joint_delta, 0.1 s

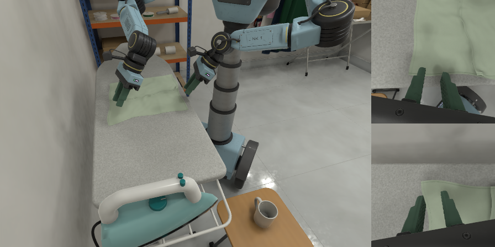R joints 68 26 -87 74 -141 75 88, 608 -210 953, 47 -27 -84, -51 -86 0, 27. L joints 74 24 -106 107 45 -46 -137, 412 -35 948, 30 -47 -83, -84 -54 0, 27. Torso joints 409. Camera 1042 282 1379, -67 -35 -65, -47 88 1

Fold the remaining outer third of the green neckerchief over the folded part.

R503483492472478479493500 L518538488484542554432500
